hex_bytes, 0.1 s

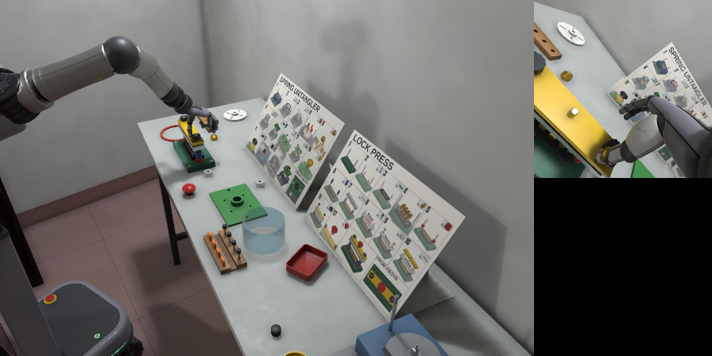R -231 760 1390, 3 100 -1, 91 -3 41, 65, tips 15 -2 104, 20 76 106, 5 75 105, -8 34 55. Base. Camera 887, -1 57 82, 100 2 0

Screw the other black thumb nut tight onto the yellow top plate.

8008008008008008003F1800800800800800800800800800800800800800800800
